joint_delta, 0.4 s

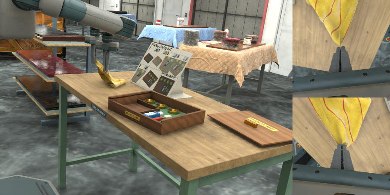R joints 75 11 -89 91 75 -88 35, 574 35 114, 0 -1 -100, 71 -70 0, 3. L joints 82 44 -98 104 81 -78 -8, 589 238 121, 0 -1 -100, -94 -35 1, 3. Torso joints 843. Base. Camera -317 -1676 526, 55 79 -28, 83 -55 9

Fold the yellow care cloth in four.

R549500514468549483385502 L539484520469542463451497 B500500500
